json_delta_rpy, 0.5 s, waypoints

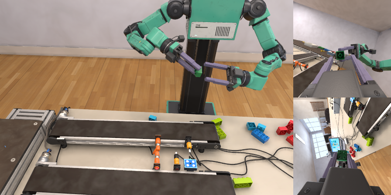R 486 -116 263, 57 75 -34, -43 -7 -90, 31. L 480 -69 253, 12 -96 25, -90 0 44, 60. Camera 1270 -260 752, -77 -6 -63, -7 100 0

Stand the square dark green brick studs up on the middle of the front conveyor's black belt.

{"right": {"position": {"x": 31.7, "y": -59.7, "z": -32.6}, "rotation": {"roll": -19.2, "pitch": -1.8, "yaw": 2.3}, "grip": 0.26}, "left": {"position": {"x": -6.0, "y": 45.9, "z": -11.9}, "rotation": {"roll": -0.1, "pitch": 0.0, "yaw": -0.1}}}
